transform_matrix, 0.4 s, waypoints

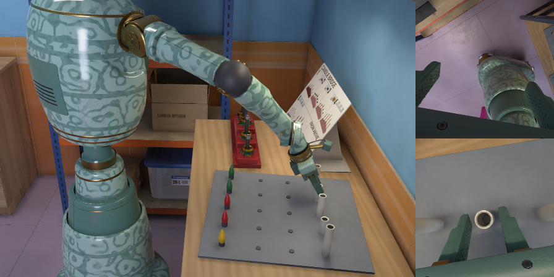R 340 -696 60, 33 -37 -87, -74 -67 0, 36. L 399 261 211, 0 0 -100, 0 -100 0, 110. Base. Camera -768 -1257 849, 65 60 -47, 69 -72 1
right matrix: 0.582 -0.743 0.332 0.340 -0.643 -0.670 -0.372 -0.696 0.498 0.003 -0.867 0.060; gripper: 0.036
left matrix: 1.000 0.000 -0.002 0.399 0.000 -1.000 0.000 0.261 -0.002 0.000 -1.000 0.211; gripper: 0.110
base: 0.000 0.000 0.000

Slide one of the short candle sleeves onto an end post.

right matrix: 0.581 -0.743 0.332 0.340 -0.642 -0.669 -0.374 -0.695 0.500 0.004 -0.866 0.048
left matrix: 1.000 0.001 -0.002 0.398 0.001 -1.000 0.000 0.262 -0.002 0.000 -1.000 0.211
